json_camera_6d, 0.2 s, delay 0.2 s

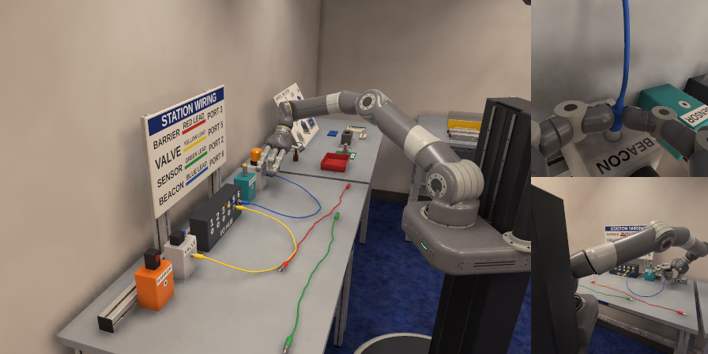R 18 -7 1659, -28 94 -18, -15 -23 -96, 5, tips 0 -17 157, 30 100 175, 0 12 159, -30 97 176. Base. Camera 699, 1 -92 -39
{"arm": {"position": [0.018, -0.007, 1.659], "rotation": [0.946, 0.246, -0.209, -0.153, -0.230, -0.961], "gripper": 0.005, "thumb": [0.000, -0.017, 0.157], "index": [0.030, 0.100, 0.175], "middle": [0.000, 0.012, 0.159], "ring": [-0.030, 0.097, 0.176]}, "base": [0.000, 0.000, 0.000]}

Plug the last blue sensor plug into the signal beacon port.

{"arm": {"position": [0.017, -0.007, 1.657], "rotation": [0.947, 0.246, -0.204, -0.148, -0.229, -0.962], "gripper": 0.012, "thumb": [0.000, -0.021, 0.157], "index": [0.030, 0.100, 0.175], "middle": [0.000, 0.015, 0.158], "ring": [-0.030, 0.098, 0.176]}, "base": [0.000, 0.000, 0.000]}
